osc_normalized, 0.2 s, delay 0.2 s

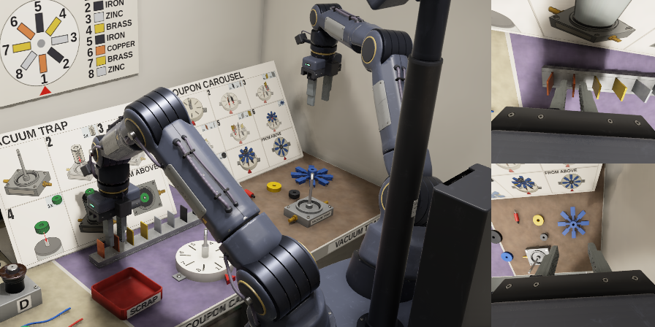R 545 -470 242, 0 0 -100, 0 -100 0, 50. L 576 174 48, 0 0 -100, 0 -100 0, 20. Base. Camera -566 938 930, 62 -64 -45, -70 -71 5

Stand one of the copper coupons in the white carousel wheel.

[0.000, 0.000, 0.000, 0.000, 0.000, 0.000, 0.10, 0.000, 0.000, 0.000, 0.000, 0.000, 0.000, 1.00, 0.000, 0.000, 0.000]
